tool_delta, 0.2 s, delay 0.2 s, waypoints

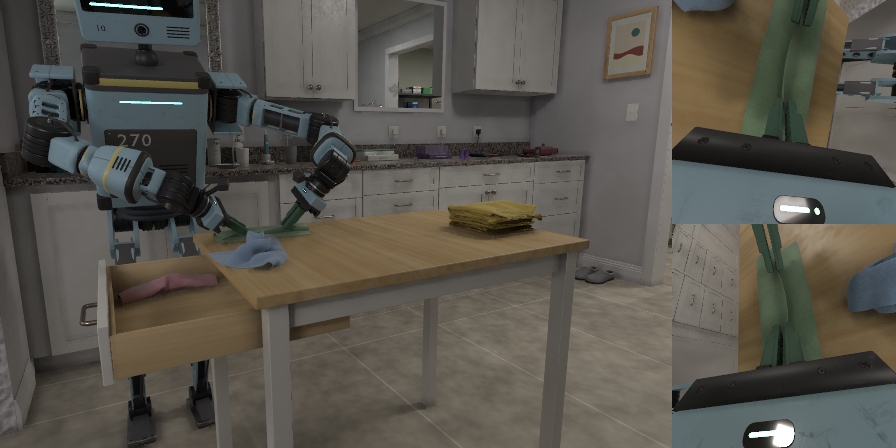R -257 227 1183, 60 56 57, 42 39 -82, 6. L -140 227 1243, -65 76 3, -42 -39 82, 6. Base. Camera 1017, 0 18 98, 100 1 0

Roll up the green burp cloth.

R503499499500500499512 L503501497500500500509 B500500500
